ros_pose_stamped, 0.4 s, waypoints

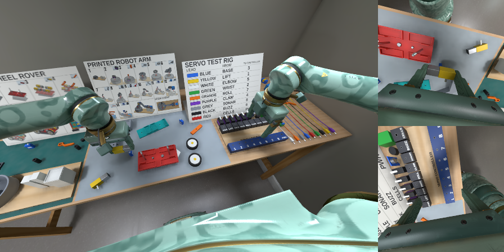R 379 -359 142, 0 0 -100, -100 0 0, 97. L 413 171 115, 0 1 -100, 2 100 0, 63. Base. Camera 134 -18 535, 60 -15 -78, -24 -97 0
right_pose: {position: {x: 0.3791, y: -0.3586, z: 0.1424}, orientation: {x: 0.706, y: -0.709, z: -0.001, w: 0.001}}
right_gripper: {position: 0.0973}
left_pose: {position: {x: 0.4129, y: 0.1712, z: 0.1146}, orientation: {x: -0.012, y: -1.000, z: -0.002, w: 0.001}}
left_gripper: {position: 0.0629}
base: {forward: 0.0000, left: 0.0000, turn_left: 0.000}

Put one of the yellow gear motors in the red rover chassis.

right_pose: {position: {x: 0.3791, y: -0.3586, z: 0.1426}, orientation: {x: 0.706, y: -0.709, z: -0.001, w: 0.000}}
left_pose: {position: {x: 0.4169, y: 0.1000, z: 0.1061}, orientation: {x: -0.003, y: -1.000, z: -0.002, w: 0.003}}
left_gripper: {position: 0.0540}
base: {forward: 0.0000, left: 0.0001, turn_left: 0.000}
